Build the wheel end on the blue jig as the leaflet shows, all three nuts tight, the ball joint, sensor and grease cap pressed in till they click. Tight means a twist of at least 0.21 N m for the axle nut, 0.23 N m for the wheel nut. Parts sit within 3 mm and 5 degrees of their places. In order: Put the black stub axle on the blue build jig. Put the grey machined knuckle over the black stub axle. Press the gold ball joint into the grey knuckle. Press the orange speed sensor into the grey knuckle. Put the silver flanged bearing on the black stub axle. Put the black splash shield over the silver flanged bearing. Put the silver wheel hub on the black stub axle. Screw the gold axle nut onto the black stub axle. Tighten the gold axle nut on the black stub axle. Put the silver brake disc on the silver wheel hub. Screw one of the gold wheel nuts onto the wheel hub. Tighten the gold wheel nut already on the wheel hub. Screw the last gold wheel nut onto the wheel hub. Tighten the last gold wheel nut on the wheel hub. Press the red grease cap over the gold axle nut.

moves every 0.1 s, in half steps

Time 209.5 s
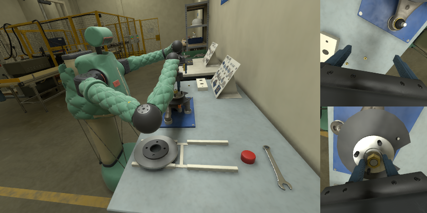C527 R515595489500600501590500544045e476572374 L530582555500600500400500492110e504553675

R498496499500438500500
R496496498501440498500
R496498498501438498500
R498498499500438500500
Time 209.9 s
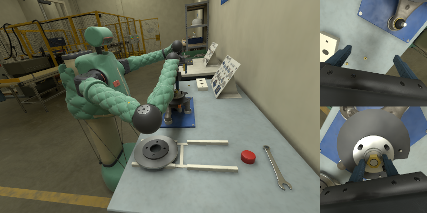C527 R515595490500600501561499579045e476573375 L530582555500600500400500492110e504553675

R498498499500440500500
R498498499500438500500
R498498499500438500500
R498496499500438500500
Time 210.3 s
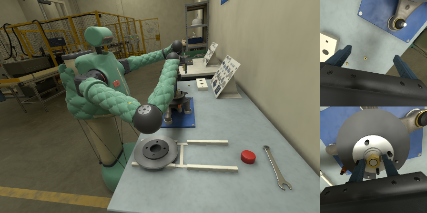C527 R516595490499600501519500598045e477573375 L530583555500600500400500492110e504553675

R497498496500438500500
R497498496500438500500
R496498498500440500500
R498496499500440500500
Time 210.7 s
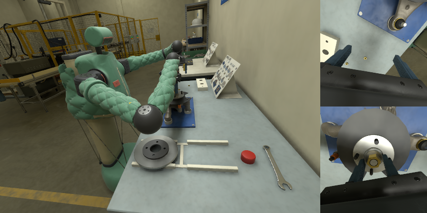C527 R515595490499600500473500596045e477573375 L530582555500600500400500492110e504553675

R498496499500438500500
R498498499500438500500
R496498498500438500500
R496498498500438500500
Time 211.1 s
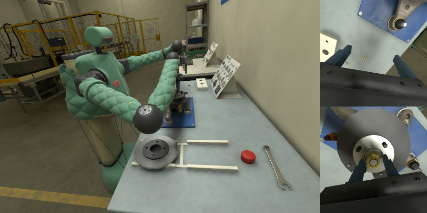C527 R515595490499600499432500574045e477574376 L530583555500600500400500492110e504553675

R496496498500440500500
R498498499500438500500
R499498497500440500500
R499498497500440500500
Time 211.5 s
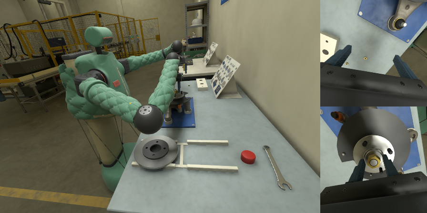C527 R515595490499600499407500536045e477574376 L530583555500600500400500492110e504553675

R498496499502438501500
R496496498502438501500
R496498498501438498500
R498498499501446498500
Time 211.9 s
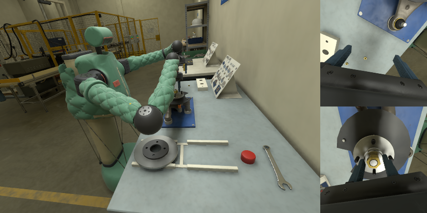C527 R515595490500600499400500490045e477574376 L530583555500600500400500492110e504553675

R498496499500468500500
hold
hold
R498498499
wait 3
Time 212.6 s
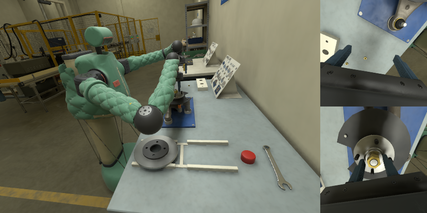C527 R515595490499600499402499482045e477574376 L530583555500600500400500492110e504553675

R496498498500500500496
hold
hold
R498496499500500500496
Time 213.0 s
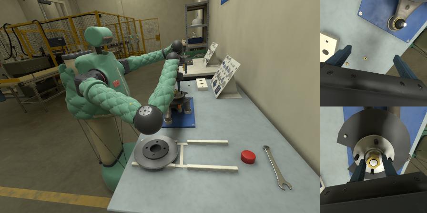C527 R515595490499600499402499482037e477574376 L530583555500600500400500492110e504553675

hold
R498498499500500500496
hold
R496498498501500498496
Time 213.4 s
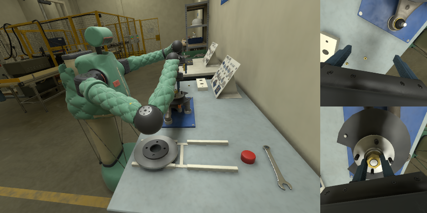C527 R515595490499600499402499482030e477574376 L530583555500600500400500492110e504553675

hold
R498496499500500500496
hold
hold
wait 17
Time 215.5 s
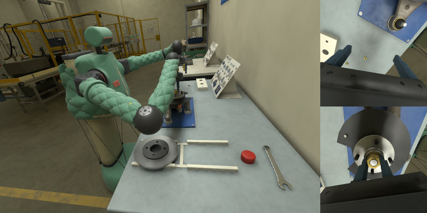C527 R515595490500600499402499482030e477574376 L530583555500600500400500492110e504553675

R496496498500510500500
R496496498500540500500
R496496498500566500500
R496496498500578500500
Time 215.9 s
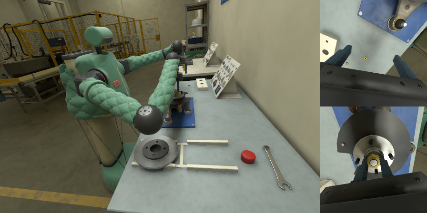C527 R515595490499600499401499516030e477575376 L530583555500600500400500492110e504553675

R496496498500580500500
R496496498500582500500
R496496500500578500500
R496498500500580500500
